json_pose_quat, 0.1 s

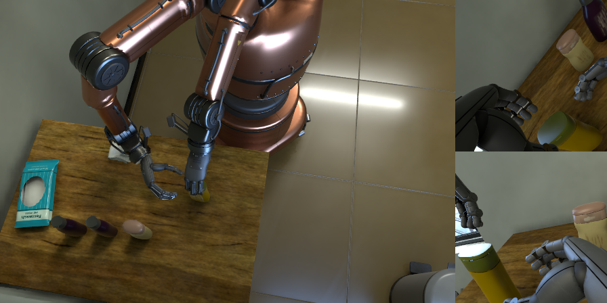R 282 -495 90, 70 63 -34, 67 -74 -1, 52, tips 12 7 104, 18 71 105, 3 71 106, -11 72 102. L 326 -450 171, -1 0 -100, -68 74 0, 45, tips 13 -10 105, 18 -68 105, 3 -68 105, -10 -69 102. Camera 628 -536 1131, -30 19 -93, 58 81 -2
{"right": {"position": [0.282, -0.495, 0.090], "rotation": [0.208, -0.766, -0.291, -0.534], "gripper": 0.052, "thumb": [0.012, 0.007, 0.104], "index": [0.018, 0.071, 0.105], "middle": [0.003, 0.071, 0.106], "ring": [-0.011, 0.072, 0.102]}, "left": {"position": [0.326, -0.450, 0.171], "rotation": [0.004, 0.364, -0.932, 0.001], "gripper": 0.045, "thumb": [0.013, -0.010, 0.105], "index": [0.018, -0.068, 0.105], "middle": [0.003, -0.068, 0.105], "ring": [-0.010, -0.069, 0.102]}}

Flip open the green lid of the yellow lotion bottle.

{"right": {"position": [0.305, -0.476, 0.079], "rotation": [0.206, -0.767, -0.288, -0.534], "thumb": [0.012, 0.008, 0.104], "middle": [0.003, 0.071, 0.105]}, "left": {"position": [0.325, -0.455, 0.146], "rotation": [0.004, 0.356, -0.935, 0.001], "gripper": 0.046, "index": [0.018, -0.069, 0.106]}}
